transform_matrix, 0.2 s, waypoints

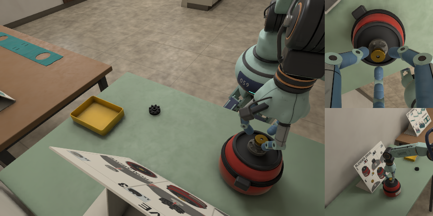R 473 300 169, 0 0 -100, -62 -79 0, 39, tips 0 -28 146, 23 14 146, -24 13 146. Camera 804 402 537, -37 -60 -71, -83 56 -4
matrix: 0.786 -0.618 0.000 0.473 -0.618 -0.786 0.000 0.300 0.000 0.000 -1.000 0.169; gripper: 0.039; thumb: 0.000 -0.028 0.146; index: 0.023 0.014 0.146; middle: -0.024 0.013 0.146

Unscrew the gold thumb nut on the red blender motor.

matrix: 0.786 -0.618 0.000 0.473 -0.618 -0.786 0.000 0.302 0.000 0.000 -1.000 0.159; gripper: 0.026; thumb: 0.000 -0.025 0.145; index: 0.020 0.011 0.145; middle: -0.020 0.012 0.145
